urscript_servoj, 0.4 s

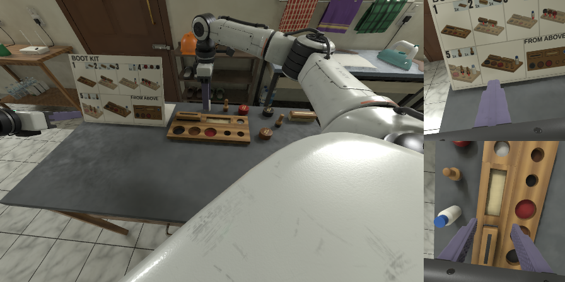R joints 95 49 -89 68 91 -96 155, 558 -381 926, 0 0 -100, -70 71 0, 64. L joints 74 20 -60 50 88 -45 -30, 769 65 953, 59 -60 -54, -71 -70 0, 0. Torso joints 312. Base. Head -40 49. Camera 130 -50 1278, 51 -42 -75, -64 -77 0
servoj([1.6528, 0.8497, -1.5459, 1.1831, 1.5893, -1.6703, 2.6979]) # right
rq_move(127) # right
servoj([1.2851, 0.3440, -1.0537, 0.8790, 1.5351, -0.7816, -0.5199]) # left
rq_move(255) # left
set_torso([0.312])
set_base([0.000, 0.000, 0.0000])
set_head([-0.6984, 0.8494])

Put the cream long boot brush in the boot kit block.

servoj([1.6574, 1.0189, -1.5423, 1.3063, 1.5897, -1.6804, 2.6526]) # right
servoj([1.2866, 0.3443, -1.0541, 0.8801, 1.5342, -0.7827, -0.5175]) # left
set_base([0.000, 0.000, -0.0001])
set_head([-0.6970, 0.8502])
